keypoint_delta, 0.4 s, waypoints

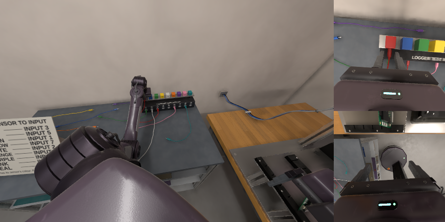R 299 345 13, 0 100 0, 24 0 -97, 110. L -166 522 636, -6 91 40, 99 0 15, 30. Base. Head 42 45. Camera 1463, 0 71 70, 100 0 0

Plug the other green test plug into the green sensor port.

R500500500 L498476486495488523496488522 B500500500
